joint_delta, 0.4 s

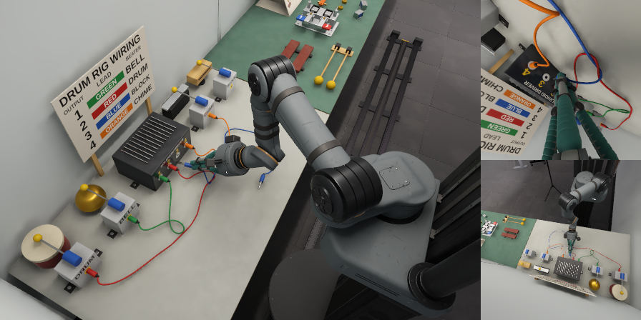R joints -48 83 75 124 -11 -78 98, 592 -1 47, 77 7 -64, -64 -7 -77, 3. Torso joints 829. Base. Camera 223 520 980, 22 -53 -82, -89 -46 7

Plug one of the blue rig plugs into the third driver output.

R497534546501501459476497 B500500500
